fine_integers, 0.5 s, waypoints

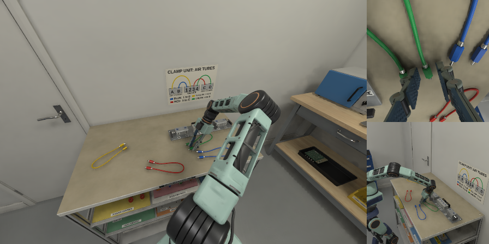R 387 -337 897, 6 47 -88, -99 13 0, 32. Base. Head -40 39. Camera -14 80 1553, 60 -50 -63, -64 -77 0
38667,-33737,89748,-17977,20546,4575,3159,0,0,0,-6974,6756

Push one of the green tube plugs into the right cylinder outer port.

38654,-33761,89724,-17998,20538,4486,0,-5,17,-3,-6969,6758
